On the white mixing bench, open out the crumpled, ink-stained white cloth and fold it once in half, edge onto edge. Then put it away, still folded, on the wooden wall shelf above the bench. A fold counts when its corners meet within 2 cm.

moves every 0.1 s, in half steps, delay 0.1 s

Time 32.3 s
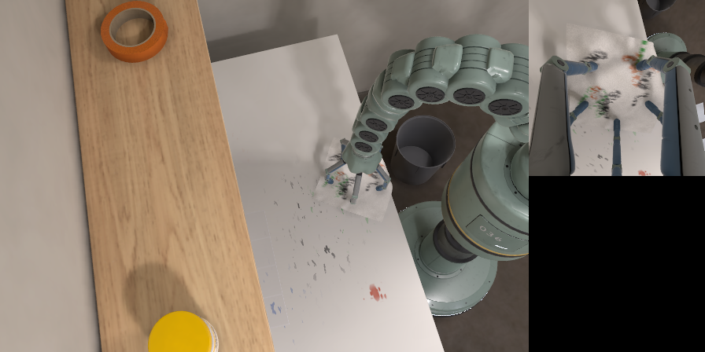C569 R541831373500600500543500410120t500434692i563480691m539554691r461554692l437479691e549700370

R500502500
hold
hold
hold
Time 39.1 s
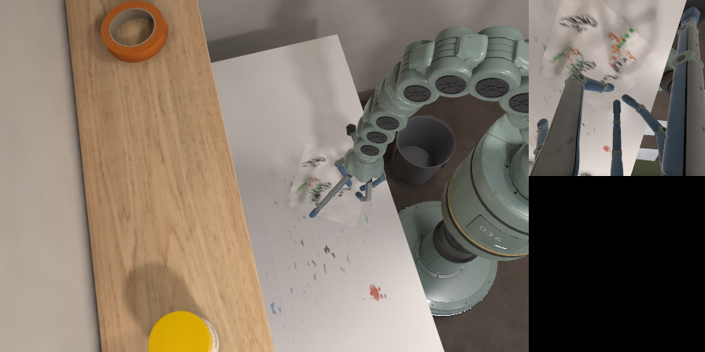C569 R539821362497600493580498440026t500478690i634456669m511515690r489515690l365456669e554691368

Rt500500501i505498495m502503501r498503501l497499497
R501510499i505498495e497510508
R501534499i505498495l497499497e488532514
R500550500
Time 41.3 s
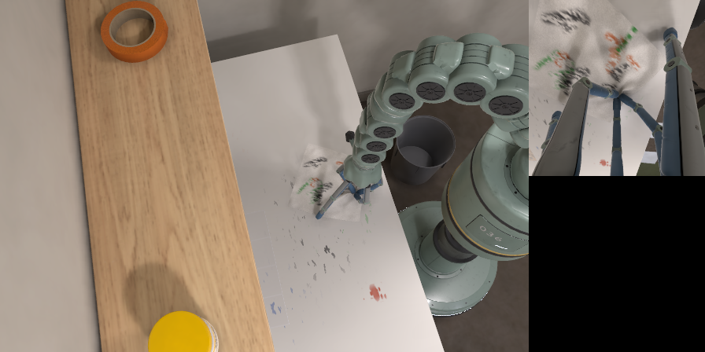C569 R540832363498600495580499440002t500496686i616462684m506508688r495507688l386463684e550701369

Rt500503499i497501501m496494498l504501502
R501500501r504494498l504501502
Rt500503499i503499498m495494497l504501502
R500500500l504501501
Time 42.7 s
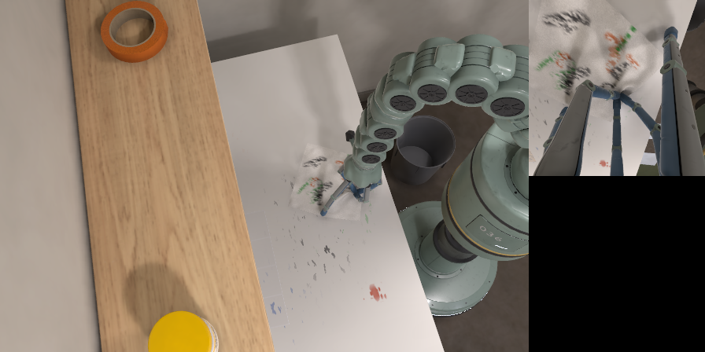C569 R540831363498600495580499440000t500499687i619461682m505507690r496506690l398467690e550700368

Rr507491496
R497494500
R491486502
R486478505
R484476506
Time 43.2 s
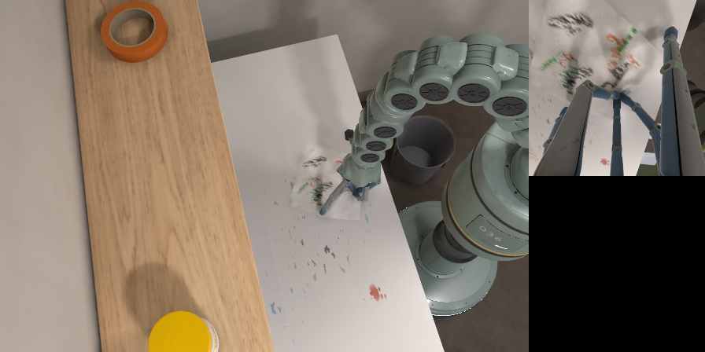C569 R539828363498600495580499440000t500500687i619461682m505507691r496506691l398467690e550698369

R486480505m493491496
Rt500505498
Rr507490495
hold
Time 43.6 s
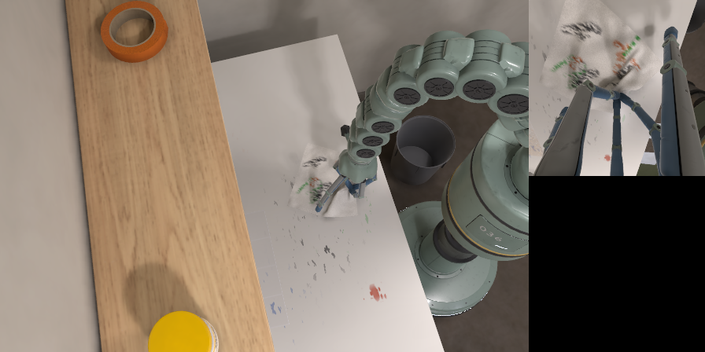C569 R537826364498600495580499440000t500500687i619461682m504506691r496506691l398467690e551696369

Rt500506498
Rm493491495
hold
hold
Rt500494503i515495488m500500501r500500501l472491483
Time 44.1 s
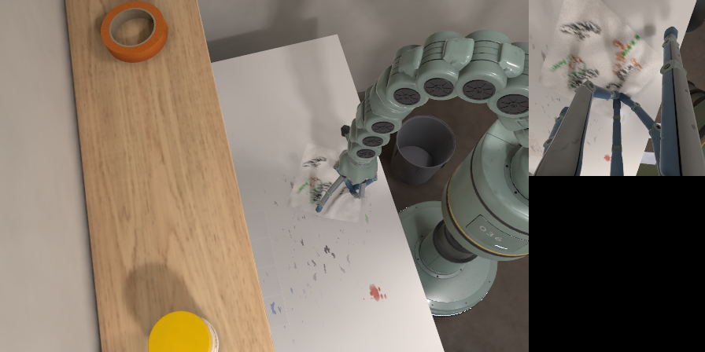C569 R537826364498600495580499440000t500500688i619461682m504506691r496506691l398467690e551696369

R499500499t500498503i520494483m498497500r502497500l464488476
R483492505m497496500r503496500
R464484511t500499501i509497492m498497499r502497499
R451484518t500506497i504499496m495492496r505492496l499500499
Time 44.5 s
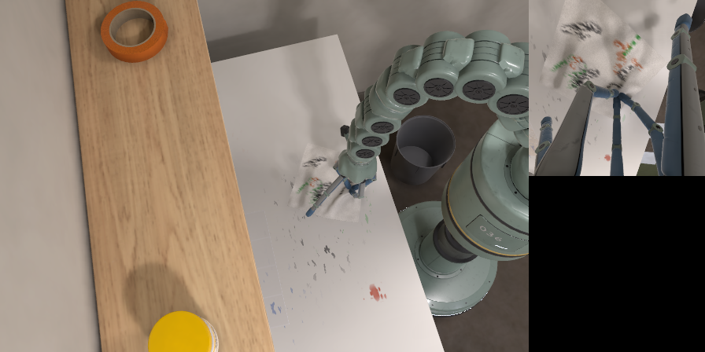C569 R535825365498600495580499440001t500496691i633457671m505507693r495506693l363455667e550695370

R454490515t500512495i498501502m491488494r509488494l506502505
R477496507t500513494i490503508m491487493r509487493l510503509
R493498501t500503499m496494497r504494497l509503507
Rt500501499i491503507l509503507
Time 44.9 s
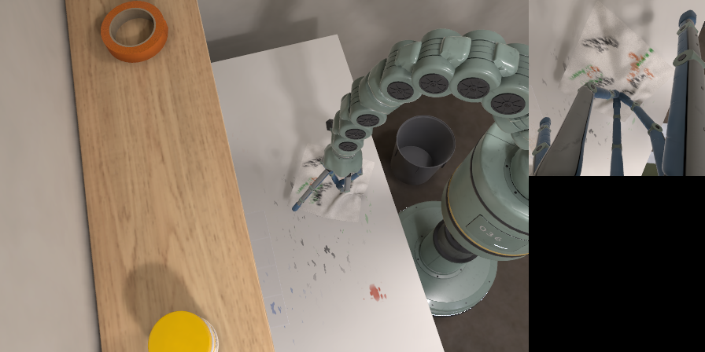C569 R528823367498600495580498440000t500498690i629458674m504506692r496506692l369457672e549695371

R491500502500500500500i493502505r504495497l504501503
R463502512m496495498l495498496
R440506520t500503499i498501501
R442516520i499500500r504495498l493498494
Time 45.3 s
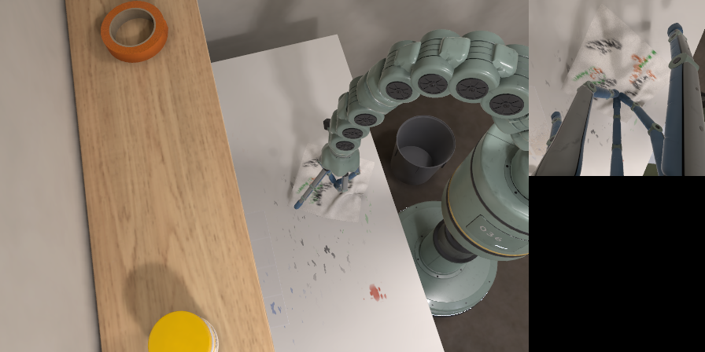C569 R524823368498600495580499440000t500497691i621461679m504506692r496506692l379461680e547696372

R451522518m496495497
R458526514l495498496
R466526510i501500500
R480516505
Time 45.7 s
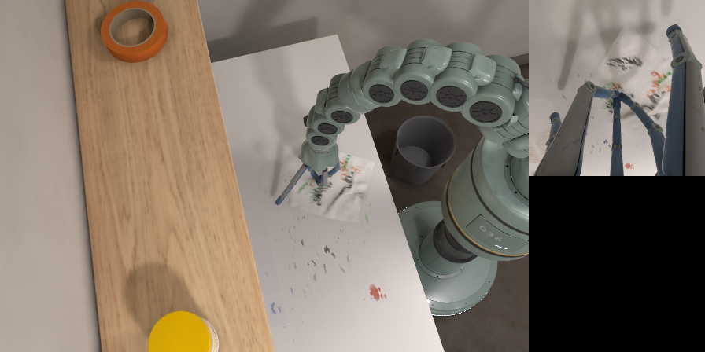C569 R513828372499600494580497440000t500497691i620461679m504506692r496506692l376460678e540705373

hold
hold
R500500500i500500499
hold
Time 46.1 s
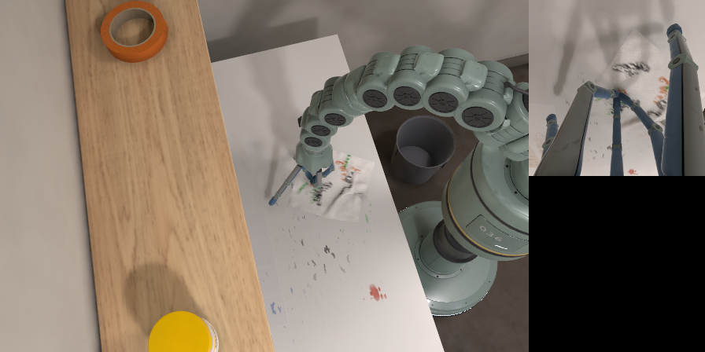C569 R511829373498600495580498440000t500497691i621461679m504506692r496506692l374459676e540706373

R507498499t500502499i501500499m497496498r503496498l497499497
R526490490t500494500i507498496m502503499r498502499l495498495
R542482483t500482501i512496491m509512499r491512499l494498495
R546478482t500477501i514495488m512516499r488517499
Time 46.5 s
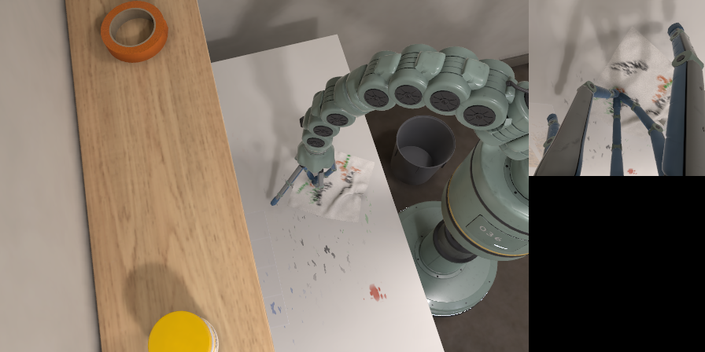C569 R515828371498600495580498439004t500494691i626459676m506508692r495507692l375459677e542702372

R549480482l493498494
R552486483t500492500i506498495r495507500l495498495
R550490481494500500500t500498500l495498495
R553498481492500500500
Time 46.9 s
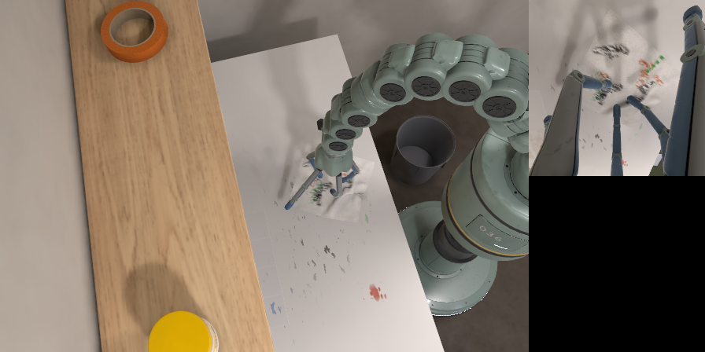C569 R525824367497600496580500440043t500473692i639455665m516523691r483523691l371458674e548696372

R552502483492500500500l495498495
R552504483493498501500
R546504482493498501500r500499500
R526502490m499499500l494498495
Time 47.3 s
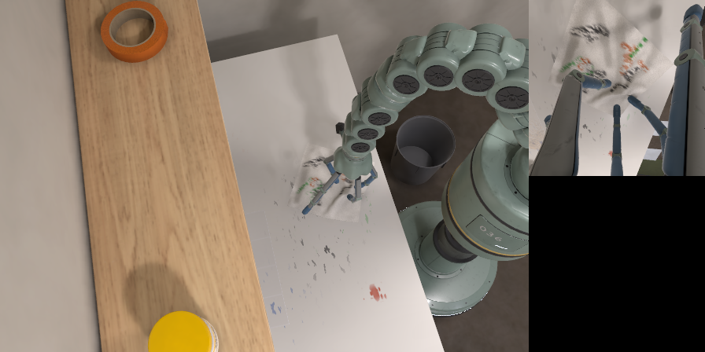C569 R534824364496600491580498440043t500473692i638455666m517523691r483523691l371458674e552696374

hold
R500500500497500500500l494498494
Rl495498495
Rl495498495
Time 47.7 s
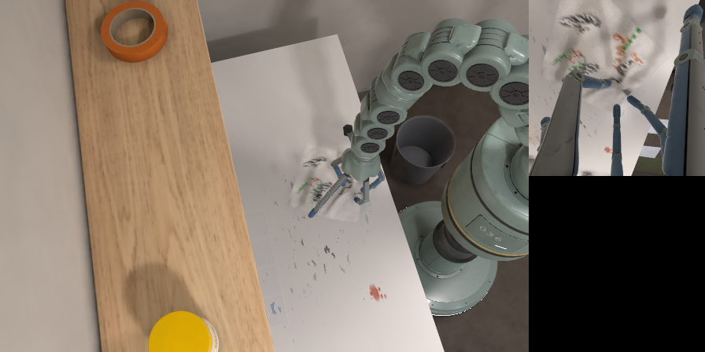C569 R538824362496599488580496440042t500473692i638455666m516522691r484522691l368457671e555696376

hold
R499512501l495498495
R500528503l495498495
R499534501
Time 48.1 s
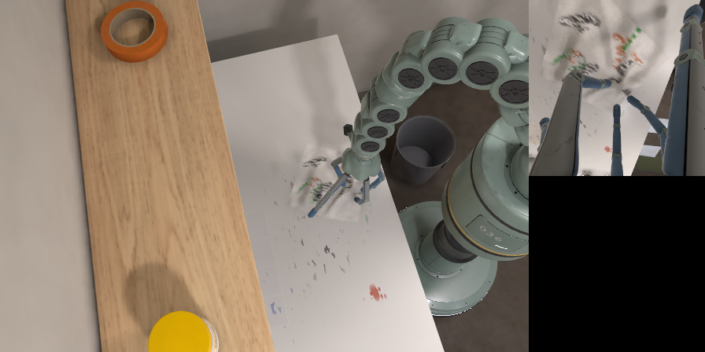C569 R538826362496599488580496440042t500473692i638455666m516522691r484522691l365456669e553698377

R499530501
R500520500
hold
Rm501501501
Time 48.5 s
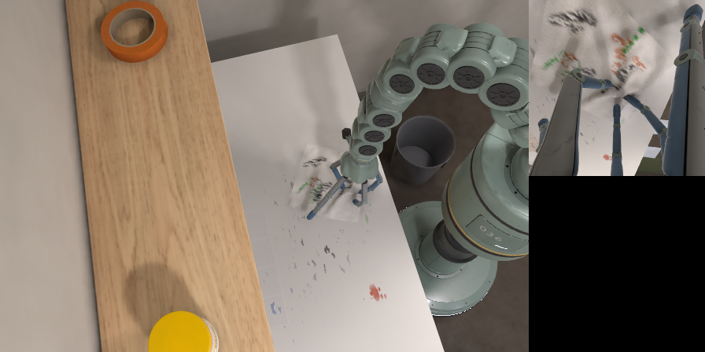C569 R538831363496599488580496440041t500473691i638455666m516521691r484522691l364456667e552702377

hold
hold
R501506499501500499500t500502500m499499501r502498500l498499498
Rt500504499i499500501m499498500r502497499l499500499
R501506499501500499500t500509497i495502504m496494498r505493497l503501502
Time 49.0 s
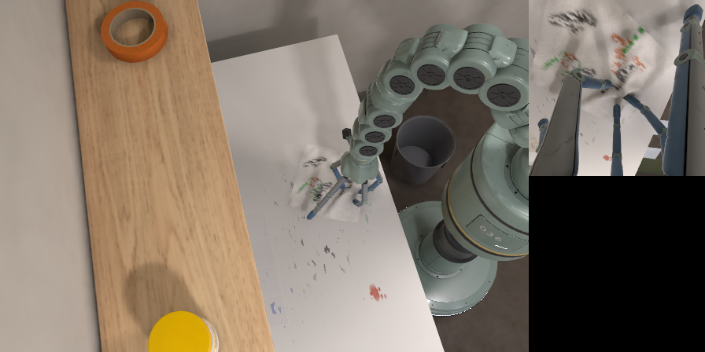C569 R538831363496599489580497440039t500474691i638455666m515521691r485521691l363456667e551702376

R501506501501500499500t500514496i490503508m493491497r507490496l508503507
R501504501503500500500i491503508l509503508
R503502500503500500500t500507498i491503507m496494499r504494499l506502505
Rt500504499i491503507m497496500r503496500l505502503
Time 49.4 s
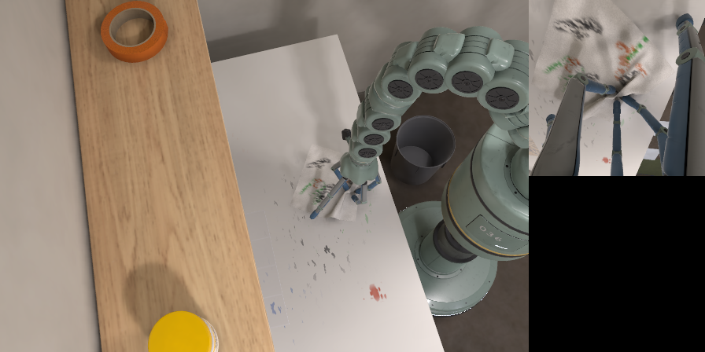C569 R538832363496599491580497440014t500489687i629458674m508512688r492512687l375459677e551702374

R500500500501500499500t500504500i491503507m497496500r503496500l505501503
Rt500504500i490503506l503501502
R501500501503500500500t500504499i492503505m497496499r503496499l508503505
R501502501503500500500t500504499i496501502m497495499r503495499
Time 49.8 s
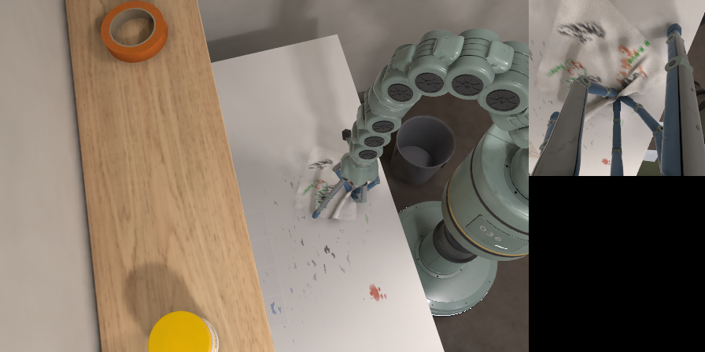C569 R538832363497600492580497440006t500493687i619461681m506509688r494509688l380461681e550702373

R500502500501500499500i492503505l505502503
R500502500501500499500t500503500i492503505m496495498r504495498l504501502
R501502501501500499500r504494498l504501502
R501502501501500499500t500503500m496494498l504501502
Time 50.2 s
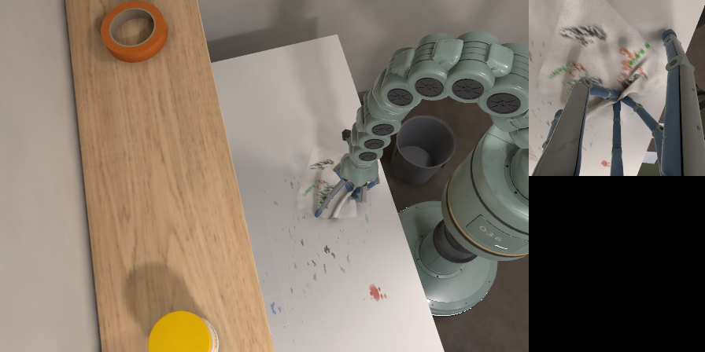C569 R538832364498600494580498440004t500496686i614463684m506508689r494508689l389464686e549701371

Rr505494498l504501502
Rt500503499i496501502m495493498
R500502500500500500500t500504499r505493498l503501501
R500500500r505493497
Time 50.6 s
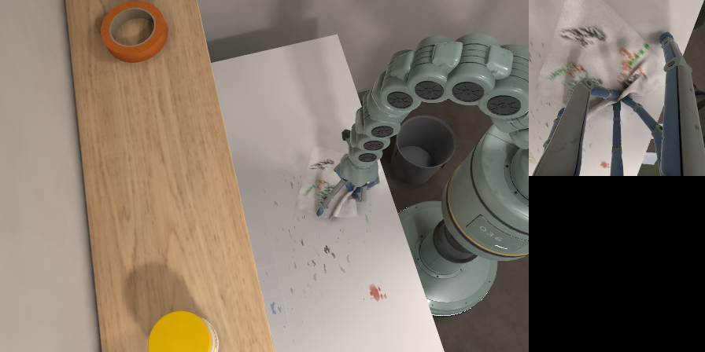C569 R538831364499600495580498440003t500496687i611464686m506508689r494508690l394465688e549701370

R500500500i496501502m495492497r506492497l502501501
Rt500505498l503501501
R500498500
Ri497501501m494492496
Rt500506498i497501501r506491496
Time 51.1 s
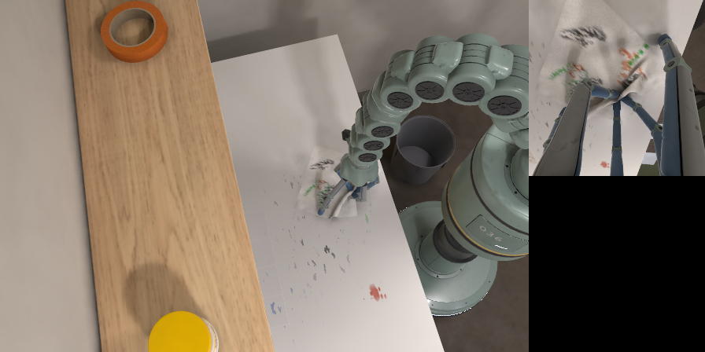C569 R538831364499600495580498440003t500496688i608465687m506508690r494508690l397467689e549701370

Ri497501501
Ri496501502m494491496
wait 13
R490482504
R480466508
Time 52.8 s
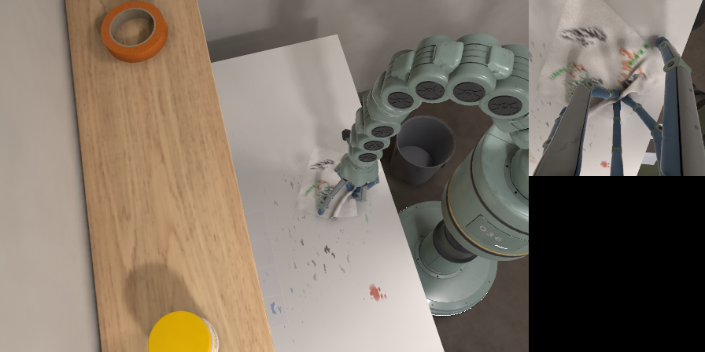C569 R538831364499600495580498440003t500497688i605466689m506508690r494508690l398467689e550700370

R470460511m493491496
R467468511500500500500
R457480512
R456492514t500507497r507490496e483502499
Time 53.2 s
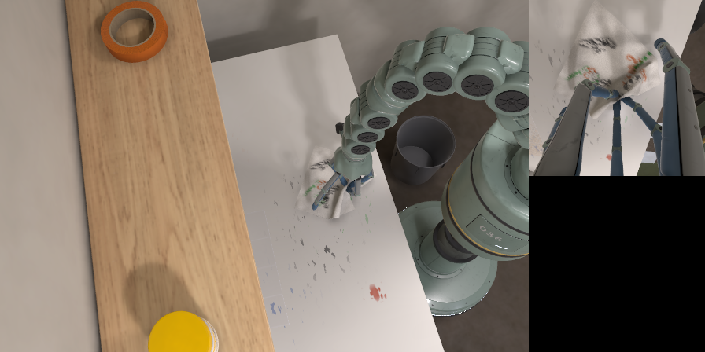C569 R532823366498600495580498440003t500496688i603466689m506508690r494508690l398467689e550695372

R457508512
R460518512
R468528510
R474530507m493490496
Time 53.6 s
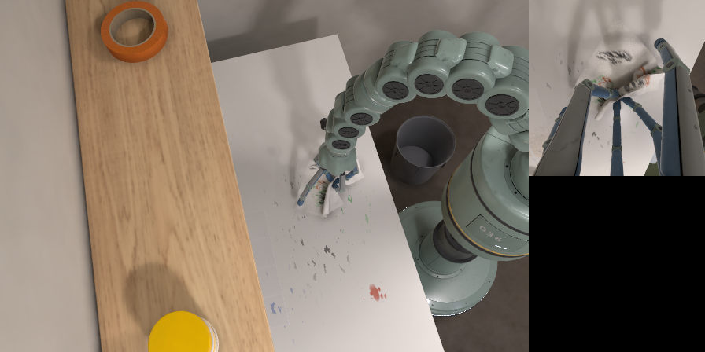C569 R523825369499600495580497440003t500496688i603466689m506508691r494508691l398467689e545700373

R483520505
R494508503
Rm493490495
Rt500508497
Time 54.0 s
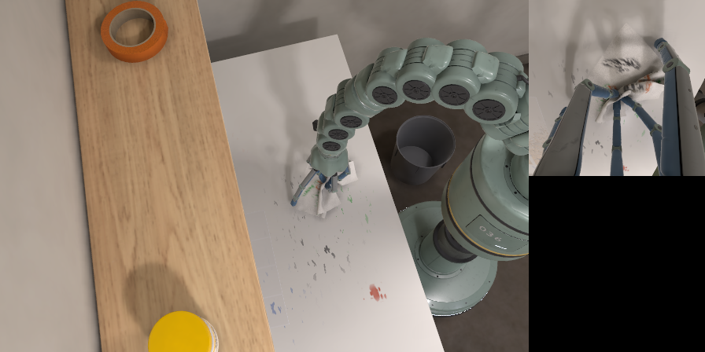C569 R520829370499600495580498440003t500496688i603466689m506508691r494508691l398467689e544703373

Rr507490495
hold
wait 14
Rt500502498i509497495m497496497r503495497l491497495
Rt500490501i524492486m504505499r497505499l480494489
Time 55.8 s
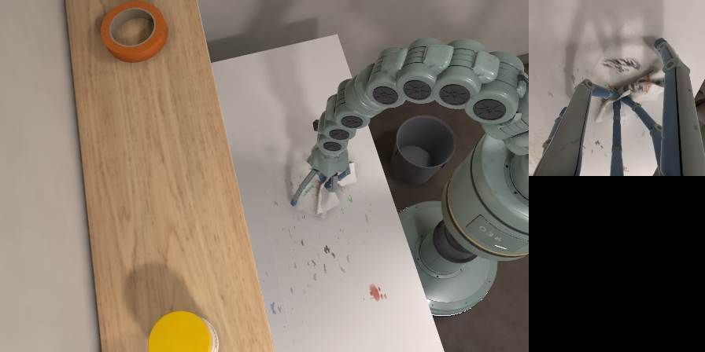C569 R520829370498600495580498440002t500496689i603466689m505507691r495507691l397467689e544702373

R500498500t500482503i524492485m508511501r492511501l473491484
Rt500481503i519494487m509513502r491513502l477493484
Rt500490501i513496489m506508501r494508501l484495487
Rt500497500i510497491l495498495
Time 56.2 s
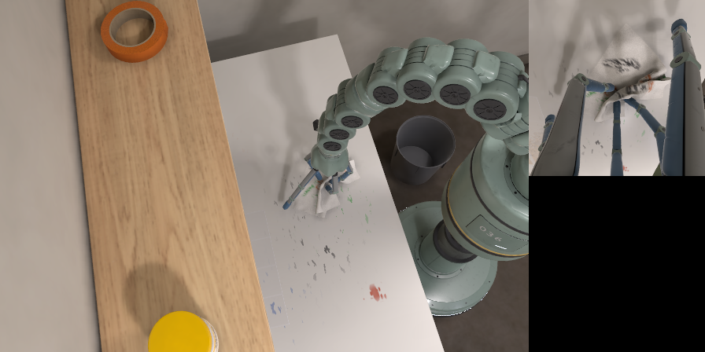C569 R520829370498600495580498440032t500477691i631457672m513518691r487518692l369458673e544702373

Rl495498495
Ri505498495l495498495
Rl495498495
hold
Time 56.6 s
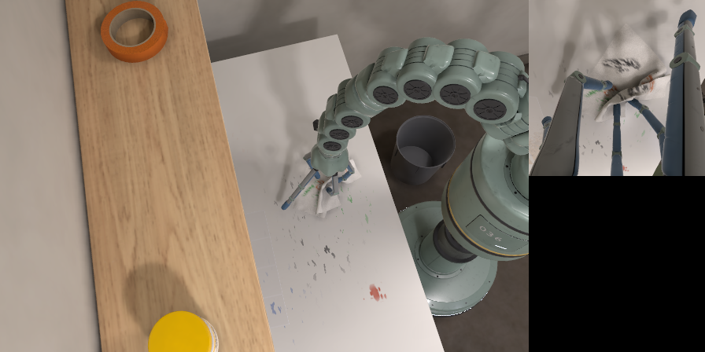C569 R520829370498600495580498440035t500476691i635456669m514520691r486519691l367457671e544702373

Ri504499496l495498495
R500498500l495498495
hold
R500498500l496499496
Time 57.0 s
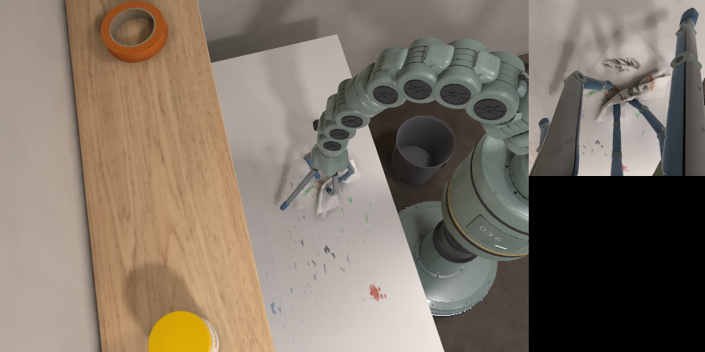C569 R520828370498600495580498440035t500476691i636456668m514520691r486519691l364456668e544702373

hold
R500494500
R500472500
R500446500
R500418500
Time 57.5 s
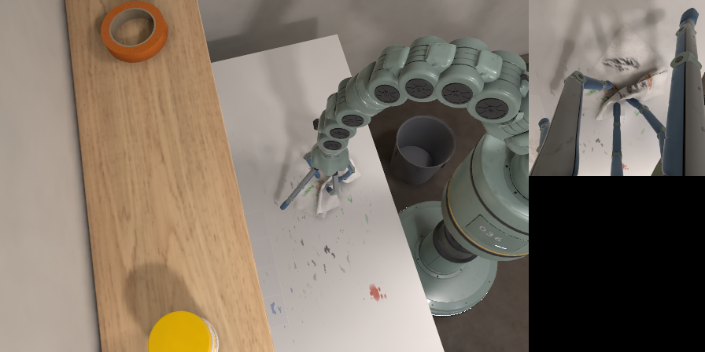C569 R520824370498600495580499440035t500476691i636456668m514520691r486519691l364456668e546697373

R500410500
R500438500
hold
hold
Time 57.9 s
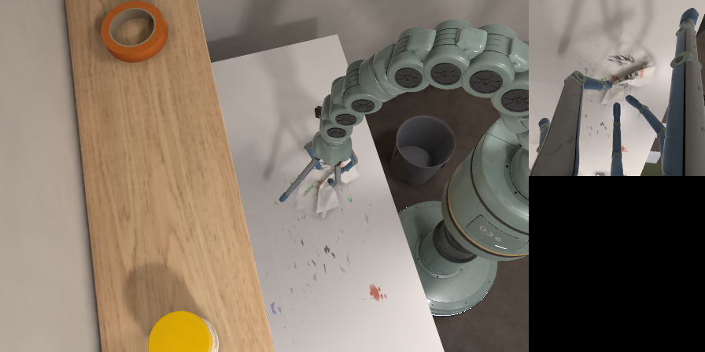C569 R520810370497600495580499440035t500476691i636456668m514520691r486519691l364456668e551687372

hold
hold
Rt500497501i502499498m502503501r498503501l498499498
R500500500t500478506i492503507m513517506r487518506l508503507
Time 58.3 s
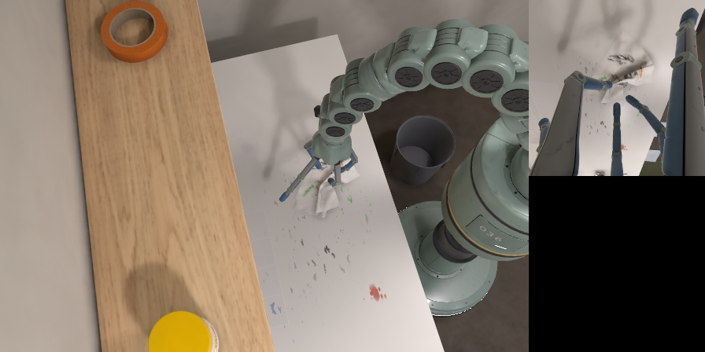C569 R520810370498600495580498440036t500476691i636456668m514520691r486519691l364456668e550687372

Rt500451506i476508517m529539506r471540506l524508517
Rt500439500i465511520m537552500r463552500l535511520
Rt500451494i471509513m531543494r469542494l529509513
Rt500473494
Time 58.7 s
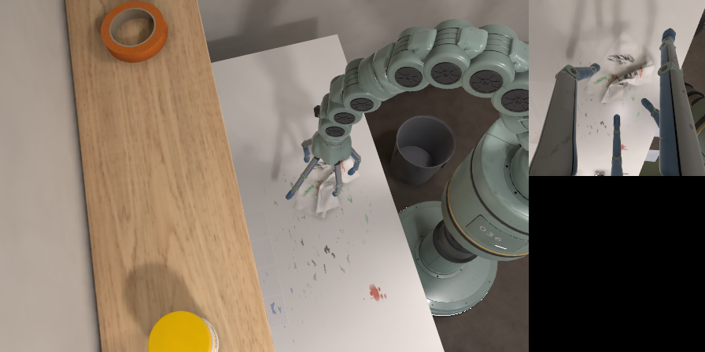C569 R520810370498600495580498440152t500417696i604466690m548566696r452567696l396466690e550687372

Rt500489497
Rt500496499
Rt500499500
hold
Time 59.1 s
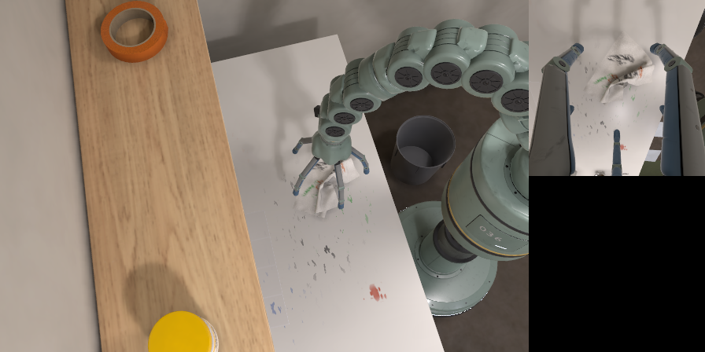C569 R520810370498600495580498440182t500399691i595469691m559581692r441581692l405469691e550687372

R507504502500508500500t500510500i494502500m497495500r503496500l506502500
R520510507501522499500t500513500i488504500m493491500r506491500l512504500
R529516508501532499500i488504501m493491500r507491500l512504501
R532516509501536499500t500507500i488504500m494491500r506491500l512504500
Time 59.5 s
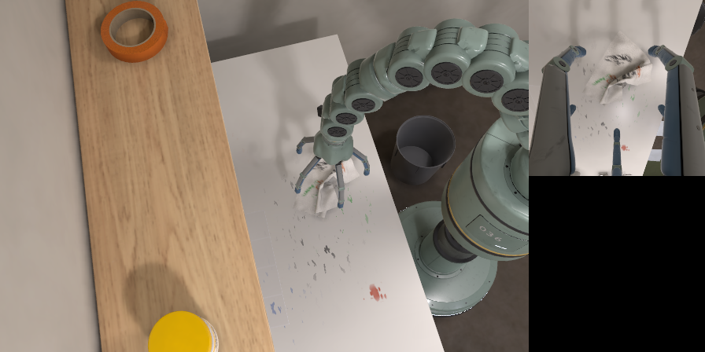C569 R523811371498600496574498432169t500410692i585472691m554574692r446574692l415472691e551688372

R531516510501536499500t500505500i489504500m493491500r506491500l511504500
R532516509503536497500t500505500i489503500m493491500r506491500l510503500
R529516508503536497500t500506500i489504500m494491500r506491500l511504500
R529518508501536499500t500507500i489504500m493491500r506491500l511504500
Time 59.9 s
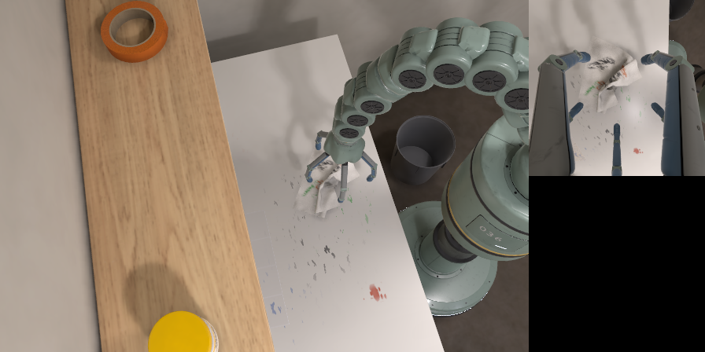C569 R530815372499600498553499415145t500418692i572477692m545562692r454563692l428477692e552689372

R532518509501536499500t500509500i489504500m493491500r506491500l511504500
R534516510503536497500t500509500i489504500m493491500r506491500l511504500
R528516510501536499500t500509500i489504500m493491500r507491500l511504500
R531518510501536499500t500509500i489504500m493491500r507491500l511504500
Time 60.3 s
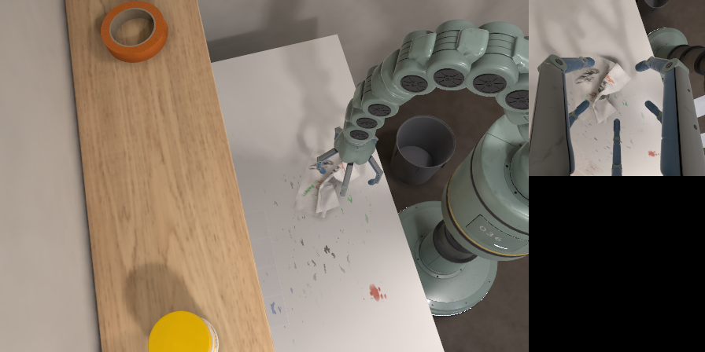C569 R536819374499600499529500404119t500429692i557481692m537551692r463552692l443481692e553690372

R527514508501528499500t500510500i489504500m493491500r507491500l511504500
R513506502501514499500t500510500i489504500m493490500r507491500l511504500
Rt500510500i489504500m493490500r507490500l511504500
Rt500510500i488504500m493490500r507490500l512504500
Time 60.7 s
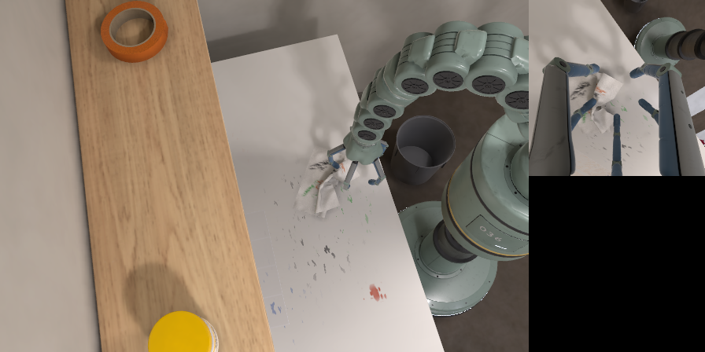C569 R541821376500600500513500401091t500442692i543486692m528539692r471540692l457486692e554692372

Rt500512500i488504500m493490500r507490500l512504500
Rt500512500i488504500m493490500r507490500l512504500
Rt500512500i488504500m493490500r508490500l512504500
Rt500513500i489503500m493490500r508490500l511504500
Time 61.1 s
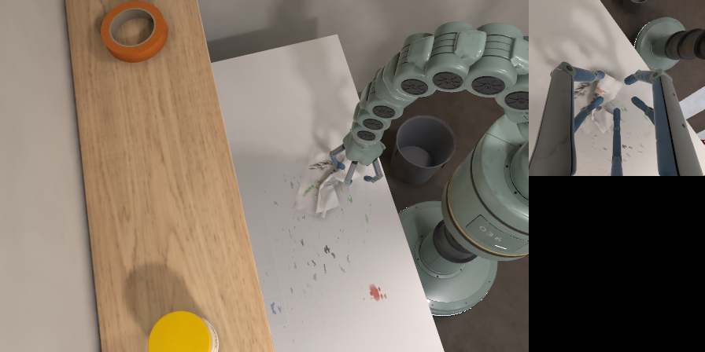C569 R540821376500600500513500401060t500457692i528491692m519526692r480527692l472491692e554692372

Rt500513500i495502500m497495500r507491500l505502500
Rt500513500i497501500m497495500r504495500l504501500
Rt500505499i498501499m499498499r501498499l502501499
Rt500509497i485505495m490486495r509487495l515505495
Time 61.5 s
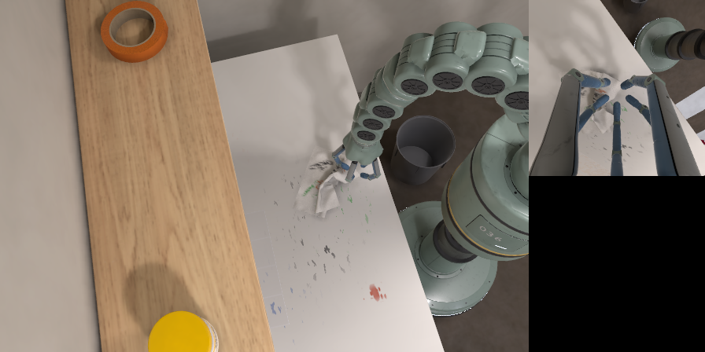C569 R540821376500600500513500401034t500474692i520493692m513518692r487517692l480493692e554692372

Rt500502500i499500500m499498500r501499500l501500500
Rt500503501l497499501
Rt500501501
Rl497499501
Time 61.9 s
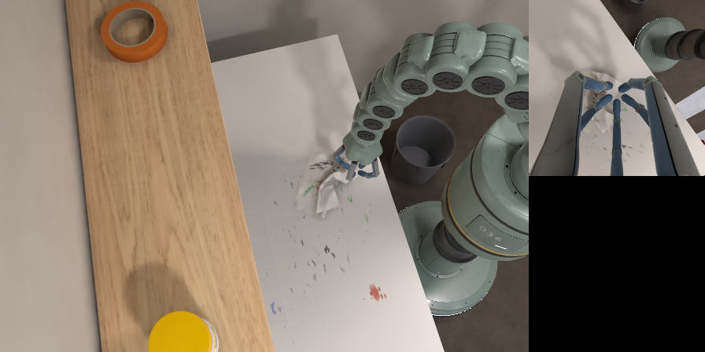C569 R540821376500600500513500401025t500477691i516495691m510514691r490514691l484495691e554692372

hold
Rt500501500
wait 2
R499522501
R500544503
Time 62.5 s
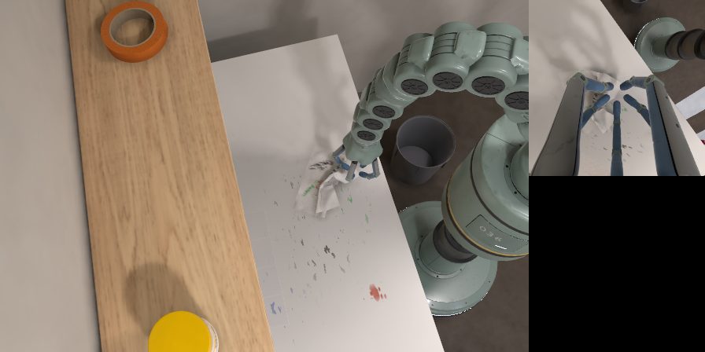C569 R540822376500600500514500401027t500480691i519494691m512516692r489516692l481494692e553693372

R500552503
R503544500
R501524499
hold
